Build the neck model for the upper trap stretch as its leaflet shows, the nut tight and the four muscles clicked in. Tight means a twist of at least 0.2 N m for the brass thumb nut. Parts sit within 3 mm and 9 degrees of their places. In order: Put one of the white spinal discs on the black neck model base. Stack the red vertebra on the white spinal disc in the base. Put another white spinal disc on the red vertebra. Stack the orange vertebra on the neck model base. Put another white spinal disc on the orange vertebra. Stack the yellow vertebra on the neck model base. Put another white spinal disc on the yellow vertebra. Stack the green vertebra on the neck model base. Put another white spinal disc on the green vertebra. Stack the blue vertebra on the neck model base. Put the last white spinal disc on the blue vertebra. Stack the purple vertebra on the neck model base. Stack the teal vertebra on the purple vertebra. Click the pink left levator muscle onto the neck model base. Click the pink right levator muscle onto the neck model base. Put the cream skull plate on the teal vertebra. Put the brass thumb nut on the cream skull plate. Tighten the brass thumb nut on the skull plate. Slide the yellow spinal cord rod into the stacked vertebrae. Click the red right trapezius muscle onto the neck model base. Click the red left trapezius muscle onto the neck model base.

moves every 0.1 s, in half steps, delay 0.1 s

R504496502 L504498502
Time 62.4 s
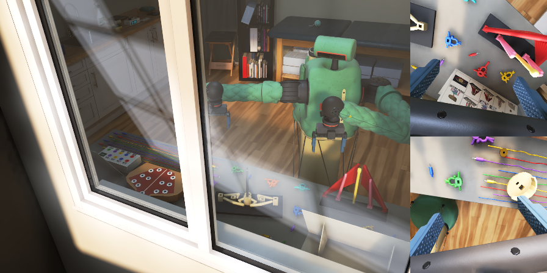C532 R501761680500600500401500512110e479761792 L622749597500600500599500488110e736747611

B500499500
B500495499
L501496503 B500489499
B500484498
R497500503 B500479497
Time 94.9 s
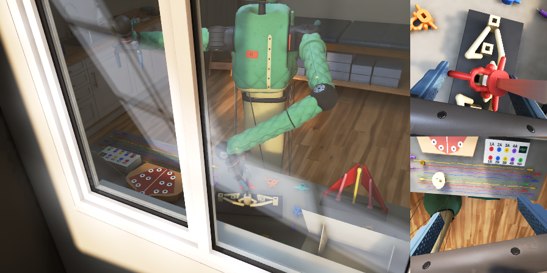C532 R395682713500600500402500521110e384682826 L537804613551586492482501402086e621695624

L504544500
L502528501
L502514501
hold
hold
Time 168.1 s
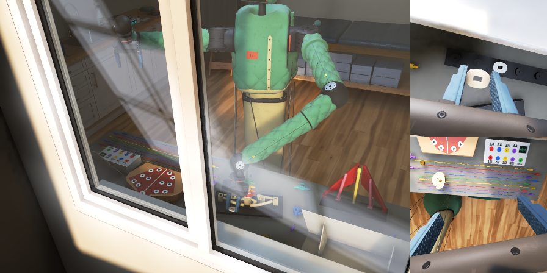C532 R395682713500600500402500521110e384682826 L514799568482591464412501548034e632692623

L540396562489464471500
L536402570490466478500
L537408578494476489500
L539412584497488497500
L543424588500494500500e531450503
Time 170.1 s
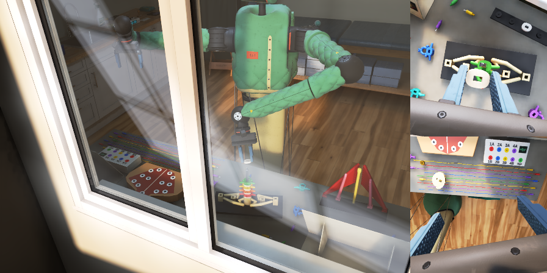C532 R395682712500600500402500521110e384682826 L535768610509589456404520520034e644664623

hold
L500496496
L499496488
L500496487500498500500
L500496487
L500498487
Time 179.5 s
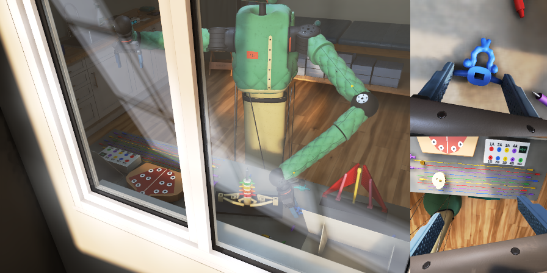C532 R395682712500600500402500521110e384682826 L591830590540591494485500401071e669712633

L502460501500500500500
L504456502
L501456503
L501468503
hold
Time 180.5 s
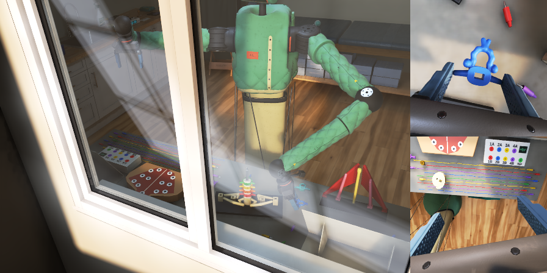C532 R395682712500600500402500521110e384682826 L589816590539592495488500401071e672705632

L461404498499456513500e493474492
L452396504498446514500e491474491
L448400513499440513500
L443412524502438510500
L441418528503438508500
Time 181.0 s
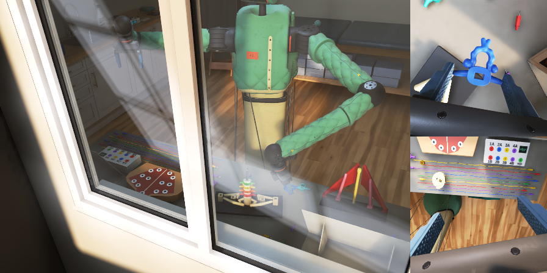C532 R395682713500600500402500521110e384682826 L577792591529595508531499405071e673698630

L439422532506438507500
L439428532507438503500e467494489
L434430529509438500500e456492486
L427436524510440498500e449496486
L416446519512440497500e431506483
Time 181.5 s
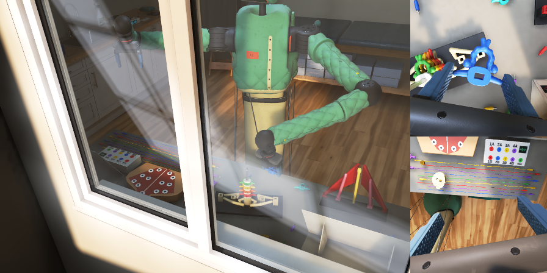C532 R395682713500600500402500521110e384682826 L559773599516595527578504437071e668695629

L409456511511442494500e420508483
L406470508509446491500e411508483
L416488505507456490500e414510487
L439502503503472493500
L463510503500486496500
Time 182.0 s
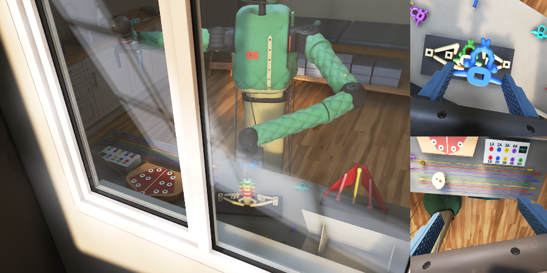C532 R395682712500600500402500521110e384682826 L538766601508592539597502476071e652696625

L488508503
hold
L504498502499500502500
hold
L503498503
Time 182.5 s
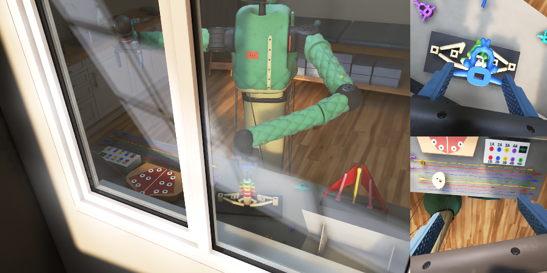C532 R396682713500600500402500521110e384682826 L533767601507592540598500483071e647697625

L504498515
L505500527
L507500528499500502500
L507500523
L506504516
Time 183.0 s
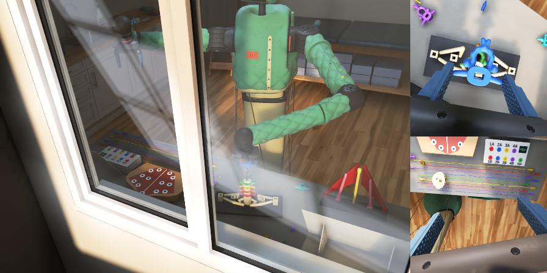C532 R395682713500600500402500521110e384682826 L533768605507592539598500483071e649698625

L504508511
L502512505
L501512503
L501516503
L504518502
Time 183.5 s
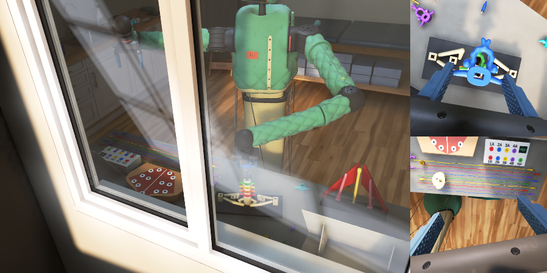C532 R395682712500600500402500521110e384682826 L534771607506592539598501483071e650700625

L504522502
L504524502
L503530503e480514500
L502536501
L502546501
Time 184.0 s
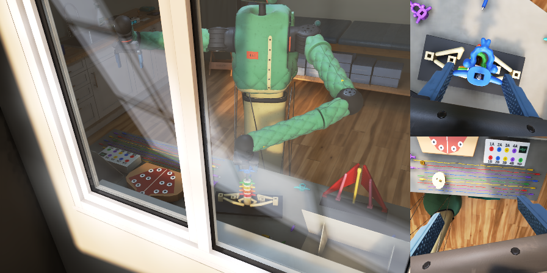C532 R395682713500600500402500521110e384682826 L534779607506592539598501483071e649703626

L503550503
L503542503
L504528502
L504514502
hold
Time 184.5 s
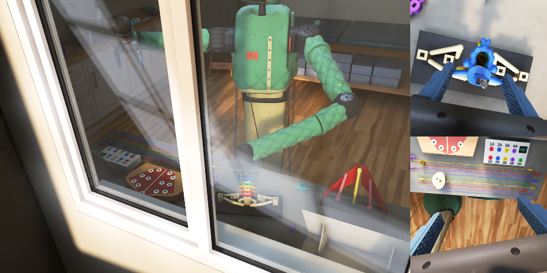C532 R395682712500600500402500521110e384682826 L534789607506592539598501483071e647709627

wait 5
L503496503
hold
hold
L503496503500500500515
hold
hold
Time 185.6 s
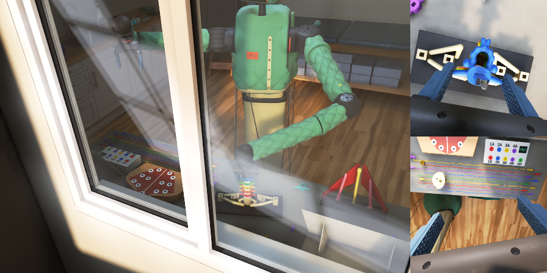C532 R395682712500600500402500521110e384682826 L534790607506592539598501483082e647709627

hold
L502486496
L501464489
L493450477498508504500e479474493
L485452466495522511500e465476490
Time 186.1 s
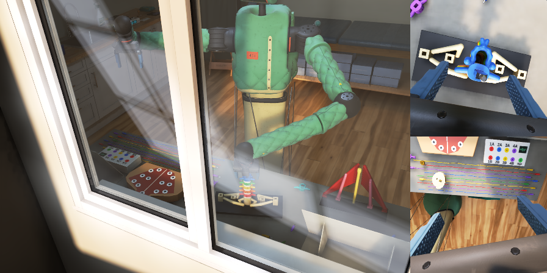C532 R395682712500600500402500521110e384682826 L534786606506592539598501483086e647708627

L475464464492540516460e459480492
L472480470491552520460
L470496473488560521461
L471504476488564521500
L473510481487562518500
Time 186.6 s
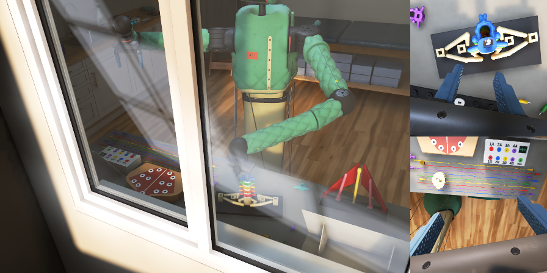C532 R395682713500600500402500521110e384682826 L526780596506596529581513442043e641703625

L474512484488562516500e461500499
L476514485486564516500e459502499
L475514486487564514500e462502500
L478518490487564514500e467506500
L483520490486564511500
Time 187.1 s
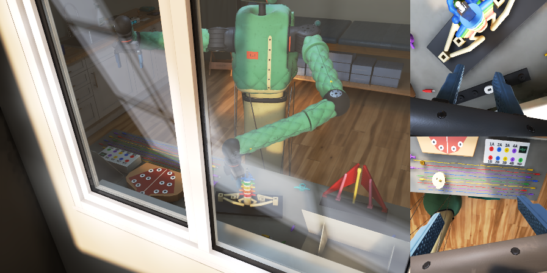C532 R395682713500600500402500521110e384682826 L519784592505599515534513407043e635703625

L485522489487564509500
L485522489485566509500
L486522487485564509500e475506502
L488524488486564507500e473502501
L487522485485566504500
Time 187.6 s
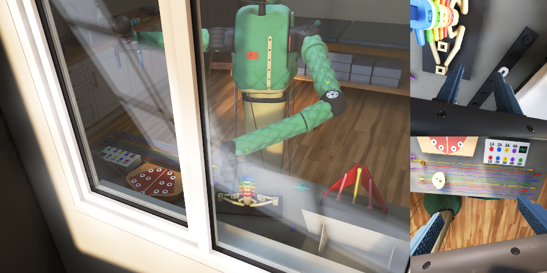C532 R395682712500600500402500521110e384682826 L514791588502600501475502403043e632704625

L487522485484566501500
L487522485484564501500
L488522483485564500500
L488522483485566500500e473502501
L486520483484566497500
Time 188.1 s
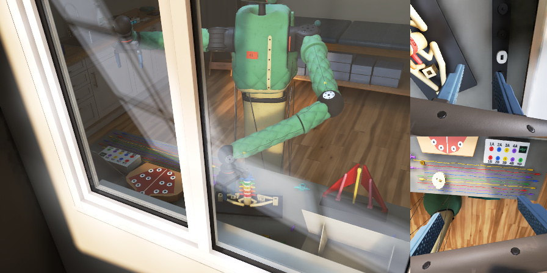C532 R395682713500600500402500521110e384682826 L511797584498599489429491430043e629704625

L486520483484562497500
L483520484485562495500
L484522482485564493500e463506503
L482522481488564492500e459506503
L481522480491564491500e454514505
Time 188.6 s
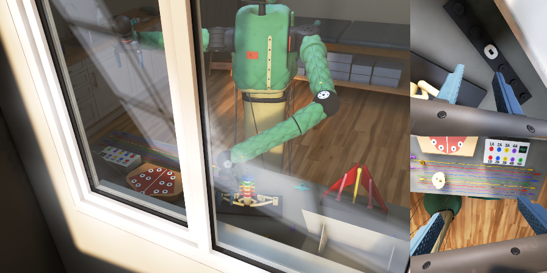C532 R395682713500600500402500521110e384682826 L506804578492597478401489489043e624703625

L477522478493566490500e452518509
L480520477493562490500e452518509
L481520478493556492500e452520509
L484522482494542495500
L488524483497522497500
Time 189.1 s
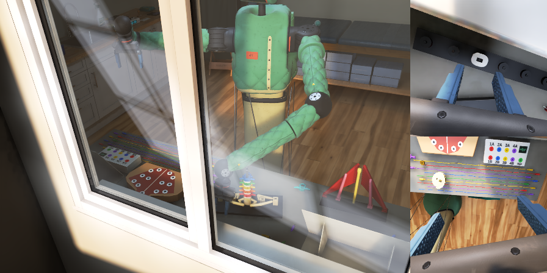C532 R395682712500600500402500521110e384682826 L500811572488597478410499543043e616705626

L491522491498508499500
L497510497
hold
hold
hold
L502516501
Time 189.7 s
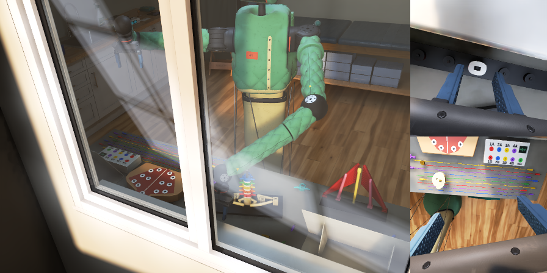C532 R395682713500600500402500521110e384682826 L498815570487597477413500549043e612708627

L500536500
L498550499
L497546497
L501536498
L502522501e467522514
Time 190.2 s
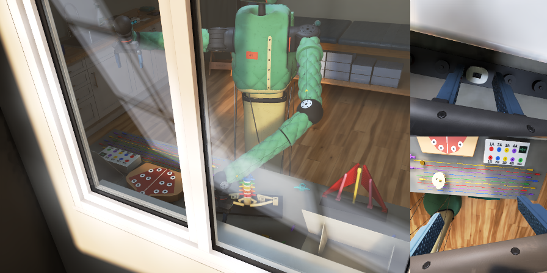C532 R395682712500600500402500521110e384682826 L497825569487597478413500549043e609715630

L502510501
hold
L504496502
L504496502500500500460
L504496502500500500460
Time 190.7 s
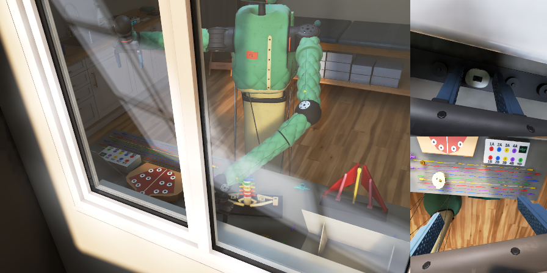C532 R395682713500600500402500521110e384682826 L497828569487597477413500549043e607716630

L501496503500500500460
L501496503500500500463
L502494501
L504486502
L504474502
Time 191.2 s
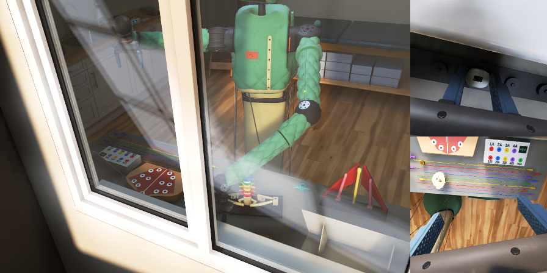C532 R395682713500600500402500521110e384682826 L497828569487597478413500549034e607716630

L504462502
L503456503
L501456503
L502462501
L502474501
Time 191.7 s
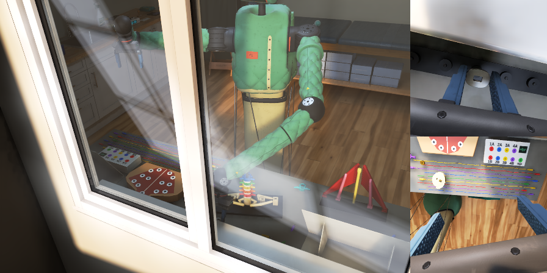C532 R395682713500600500402500521110e384682826 L497818569487597477413500549034e610712628

hold
hold
hold
L516478508e499492497
L531458514e522474490
L546434525499498502500e547460484
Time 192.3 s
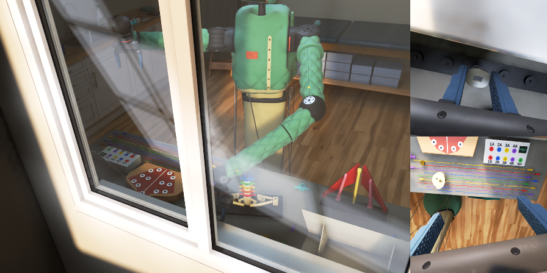C532 R395682712500600500402500521110e384682826 L498816570488597477413500549034e612709627

L556420541500496500500e560452484
L562412553500494500500e568446485
L561414559500490500500
L562412557500484500500
L562408553503478499500
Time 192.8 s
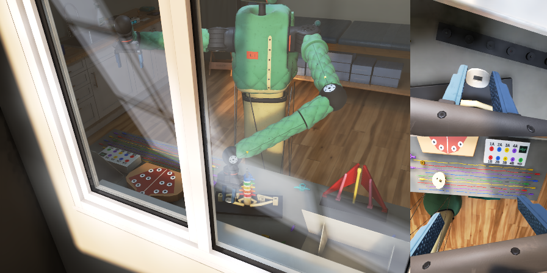C532 R396682713500600500402500521110e384682826 L511796580488596475410500544034e632694623

L563406549503474499500e554446498
L564408547501472498500e548444500
L560416543501474498500
L551432537501480498500
L538456528500486500500
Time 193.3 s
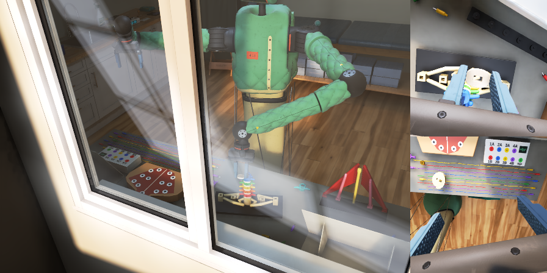C532 R395682713500600500402500521110e384682826 L527774593493596474403500524034e650679623

L526480521
hold
L505498503
L504498502
hold
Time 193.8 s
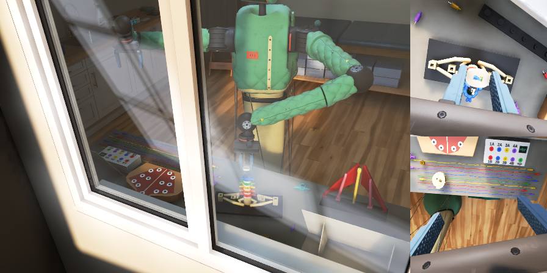C532 R395682712500600500402500521110e384682826 L532768597495596473402500518034e655676624

hold
hold
L505496509489498504500
L504496515477498507500
L504496520471498511500
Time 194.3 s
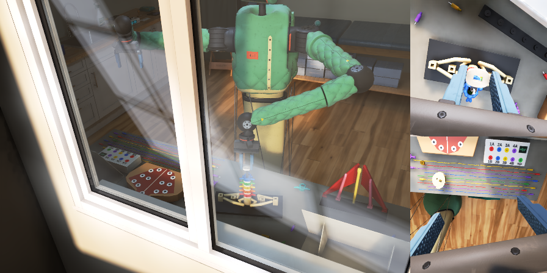C532 R395682713500600500402500521110e384682826 L533768597494596471402500518034e656676624

L505496522471498511500
L505496522469498510500
L506496520469498510500e494512499
L505496518473498510500
L504498515479498508500
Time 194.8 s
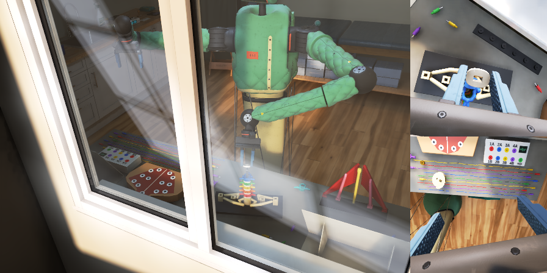C532 R395682713500600500402500521110e384682826 L533768602488585449401496517034e659678625

L503504512487498505500
L503508508492498503500
L505512504
L503514503
L504518502
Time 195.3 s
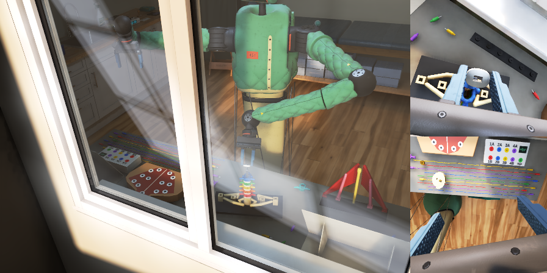C532 R395682712500600500402500521110e384682826 L534770605485576437401493516034e659681625

L501522503
L502532501
L502530501
L504546502
L504552502
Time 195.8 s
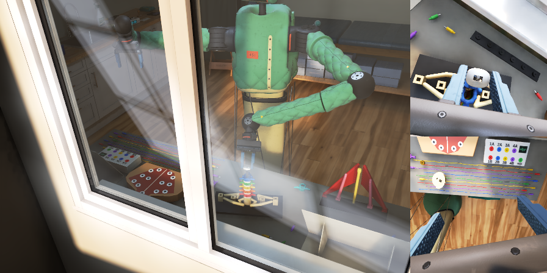C532 R395682713500600500402500521110e384681826 L533774605484576436401493516034e658685625

L504546502
L504534502
L503518503500500500500
hold
hold
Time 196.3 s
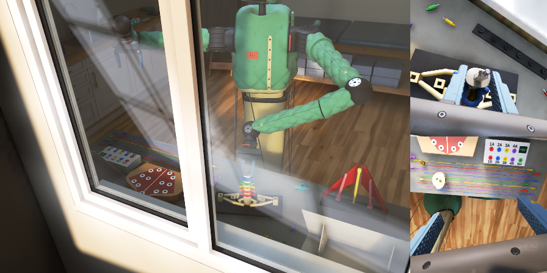C532 R395682712500600500402500521110e384682826 L534785605485576437402493516034e657691625

hold
L502496501500500500515
L502496501500500500509
hold
hold
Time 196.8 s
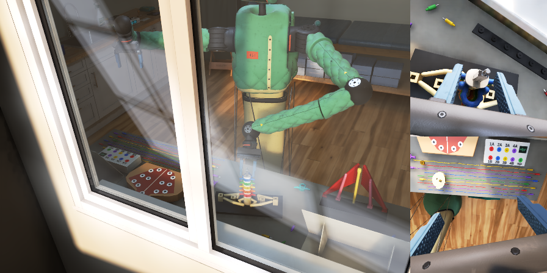C532 R395682713500600500402500521110e384682826 L533785605485576437402493516043e657691625

L505486509
L506468520e493480497
L492456542504496502500
L464454569514488504500
L437470585523476506540
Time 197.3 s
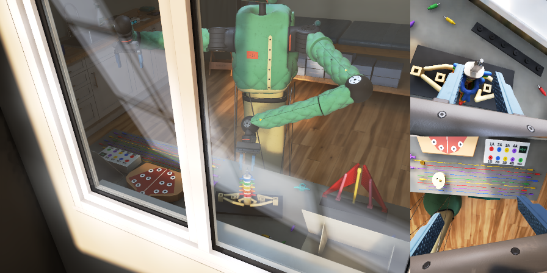C532 R395682712500600500402500521110e384682826 L533780609485577438401493515043e656688625

L418488592532464508540
L413514588536454508540
L413538579537448506533e387580507
L415562571535442505500e382590516
L421578563530440503500e384600528
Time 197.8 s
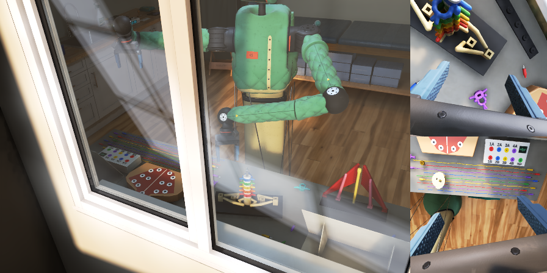C532 R395682712500600500402500521110e384682826 L510781633499592461405488473084e633700624

L429590553525440498500
L440598545520444496500
L450600541513448495500
L463594538507456494500
L480574528502472496500
